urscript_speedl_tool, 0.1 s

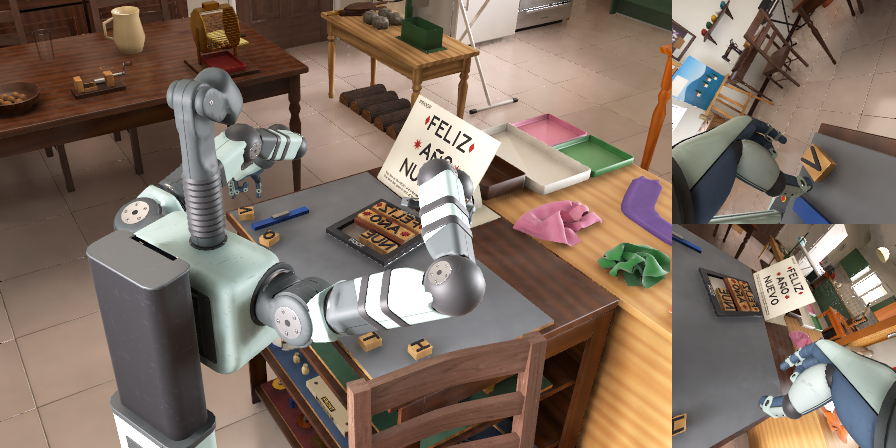R 238 833 1202, 0 100 1, 38 -1 93, 28, tips 12 11 104, 12 68 105, 5 37 63, -8 34 56. L -244 1022 1679, 0 100 0, 100 0 9, 36, tips 12 -6 104, 13 -73 105, 5 -36 62, -8 -34 55. Base. Camera 1108, 0 55 83, 100 0 0

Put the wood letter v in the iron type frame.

speedl(in_tool([0.000, 0.000, 0.000, 0.00, 0.00, 0.00]), a=5) # right
rq_move(166) # right
set_thumb([0.000, 0.000, 0.000]) # right
set_index([0.000, 0.000, 0.000]) # right
set_middle([0.000, 0.000, 0.000]) # right
set_ring([0.000, 0.000, 0.000]) # right
speedl(in_tool([0.002, 0.000, 0.047, 0.01, -0.01, -0.16]), a=5) # left
rq_move(139) # left
set_thumb([0.000, 0.000, 0.000]) # left
set_index([0.000, 0.000, 0.000]) # left
set_middle([0.000, 0.000, 0.000]) # left
set_ring([0.000, 0.000, 0.000]) # left
set_base([0.000, 0.000, 0.00])
